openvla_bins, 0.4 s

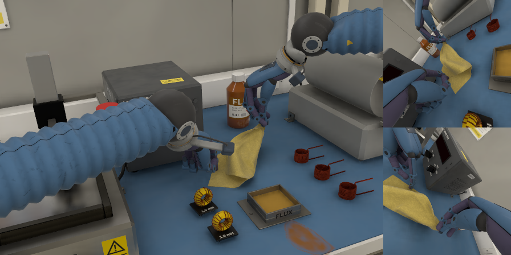R 173 -18 917, 11 85 52, -87 -17 46, 0, tips 12 41 144, 22 39 141, 6 50 145, -11 42 138. L 18 121 804, 6 88 47, -27 47 -84, 0, tips 35 -90 107, 30 -117 142, 6 -31 68, -9 -29 62. Camera 463, -5 -90 -43

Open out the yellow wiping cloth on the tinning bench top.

136 124 134 133 130 126 0 128 128 128 128 128 128 128 128 128 128 128 128 128 128 128 128 128 128 0 128 128 128 128 127 127 128 128 128 128 128 128
